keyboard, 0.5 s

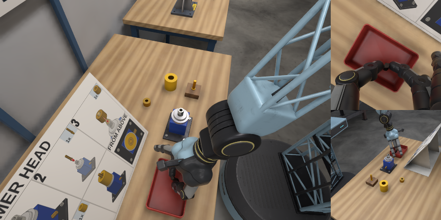R 40 557 144, -31 95 -8, -24 0 97, 10, tips 0 -17 176, 30 102 174, 0 16 178, -30 94 177. Camera 618, 2 82 57, 100 -2 0

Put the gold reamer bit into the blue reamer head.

> r42 z13 thumb 0 -9 0 index 0 19 -13 middle 0 7 0 ring 0 27 -17
